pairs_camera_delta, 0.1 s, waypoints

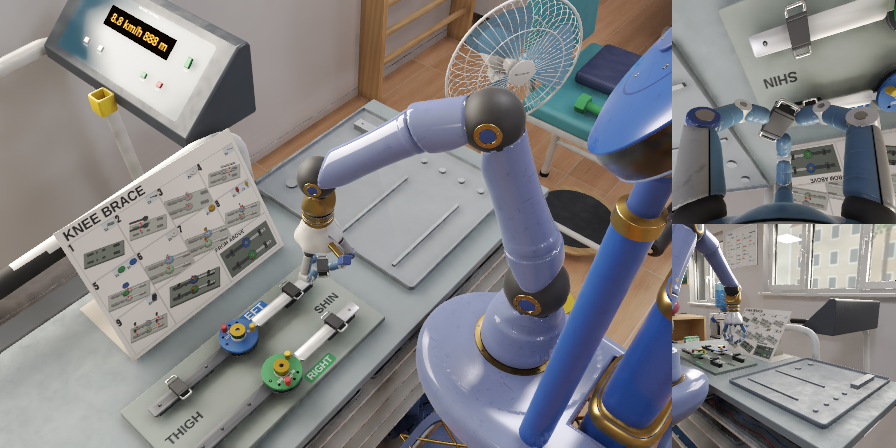R -35 91 1331, -1 69 73, -100 4 -5, 30, tips 0 -25 132, 19 11 132, -19 11 132. Base. Camera 1138, 1 -69 -72

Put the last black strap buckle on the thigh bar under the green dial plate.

position x=-16 y=+27 z=-29 rotation rx=-0.4 ry=-4.5 rz=-4.7 grip=-14 thumb thumb_x=+0 thumb_y=+5 thumb_z=-2 index index_x=-1 index_y=-4 index_z=-2 middle middle_x=+1 middle_y=-4 middle_z=-2 | base forward=+0 left=+0 turn_left=+0.0
